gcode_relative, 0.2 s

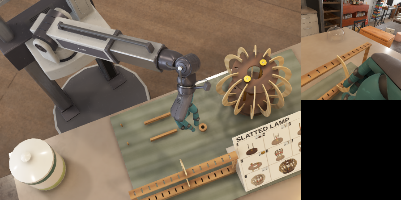R 741 209 1226, 49 12 -87, 19 -98 -3, 7, tips 15 38 121, 23 61 123, 6 59 122, -8 31 78, -18 32 70. Base. Camera 1195 -48 2714, -39 12 -91, 57 81 -14

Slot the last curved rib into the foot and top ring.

G91 G1 X17.5 Y-33.7 Z-2.7 A-0.2 B0.0 C-7.8 S9.1
M100 (thumb) -0.4 -2.1 1.0
M100 (middle) 0.0 0.6 1.2
M100 (little) -0.1 -0.4 1.0
